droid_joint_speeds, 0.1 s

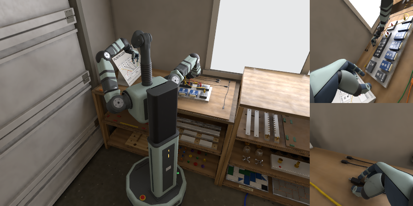R joints 145 67 -44 80 -38 4 8, 427 -639 23, 61 37 -70, 51 -86 0, 12, tips 13 22 104, 13 56 105, 5 37 62, -8 34 56. L joints 139 -4 70 70 34 -44 -55, 456 -167 328, 0 0 -100, -30 95 0, 13, tips 13 -21 104, 13 -57 105, 5 -37 62, -9 -34 55. Torso joints 663. Base. Camera -857 584 996, 66 -47 -58, -59 -81 -3

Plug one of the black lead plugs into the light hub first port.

[-0.01, 0.01, 0.03, 0.00, 0.02, 0.00, -0.01, 0.86, -0.006, 0.025, -0.005, 0.002, -0.021, -0.003, 0.000, 0.000, 0.000, 0.000, 0.000, 0.000, 0.00, -0.01, 0.00, -0.01, 0.00, 0.00, 0.00, 0.83, 0.000, 0.000, 0.000, 0.000, 0.000, 0.000, 0.000, 0.000, 0.000, 0.000, 0.000, 0.000, 0.000, 0.000, 0.000, 0.00]
